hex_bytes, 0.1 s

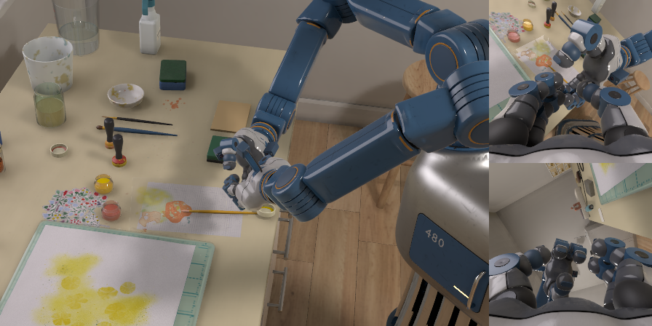R 31 972 1158, -35 4 -94, 42 90 -12, 48, tips 0 -36 108, 15 34 109, -15 35 110. L 50 955 1138, -35 53 77, 69 -40 60, 16, tips 0 20 116, 15 -18 118, -15 -18 117. Camera 1142, 3 63 78, 100 -5 0

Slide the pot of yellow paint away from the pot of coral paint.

80E7ED7CF8008008008CA8008008008008008008008008007FE7FD7CB800800800C7E8008568088007AC8058007C0800
